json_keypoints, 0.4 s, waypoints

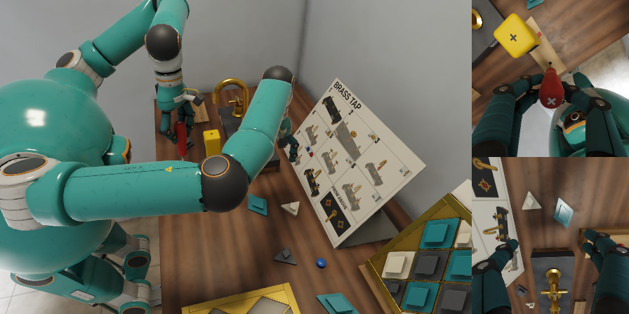R 557 -78 150, 0 0 -100, -100 -1 0, 104, tips 0 -61 146, 12 60 147, -12 60 147. L 324 -17 238, -1 0 -100, -62 -78 1, 16, tips 0 20 144, 12 -17 146, -12 -10 146. Base. Camera 342 -656 692, 15 74 -65, 98 -21 -2
{"right": {"points": [556.9, -78.4, 270.4, 618.7, -77.7, 150.4, 495.1, -78.9, 150.5], "thumb": [0.0, -60.6, 145.9], "index": [11.5, 60.2, 146.6], "middle": [-11.5, 60.0, 146.9]}, "left": {"points": [324.4, -16.4, 358.1, 312.5, -30.9, 238.3, 334.7, -3.1, 238.0], "thumb": [0.0, 19.6, 144.3], "index": [11.5, -16.6, 146.1], "middle": [-11.5, -9.6, 145.6]}, "base": [0.0, 0.0, 0.000]}

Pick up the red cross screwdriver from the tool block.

{"right": {"points": [556.9, -78.4, 270.7, 618.7, -77.7, 150.7, 495.1, -78.9, 150.7], "thumb": [0.0, -60.8, 145.9], "index": [11.5, 59.8, 146.2], "middle": [-11.5, 60.2, 146.1]}, "left": {"points": [325.2, -16.1, 359.6, 317.8, -24.7, 239.7, 330.9, -8.3, 239.5], "thumb": [0.0, -4.0, 133.5], "index": [11.5, 4.3, 137.1], "middle": [-11.5, 8.0, 137.6]}, "base": [0.0, -0.1, 0.001]}
